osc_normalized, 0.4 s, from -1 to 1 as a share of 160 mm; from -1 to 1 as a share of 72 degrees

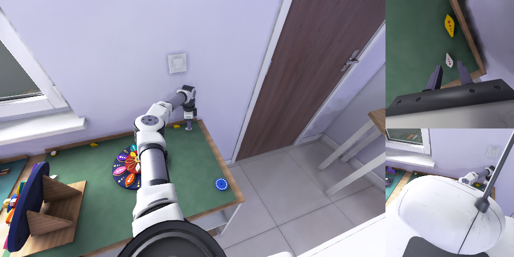R 887 -214 805, 0 -1 -100, 95 -31 1, 36. Base. Camera 247 -25 1436, 67 -22 -71, -31 -95 0

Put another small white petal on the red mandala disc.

[-0.003, -0.004, -0.127, 0.007, -0.002, 0.006, 0.50, 0.000, 0.000, 0.000]
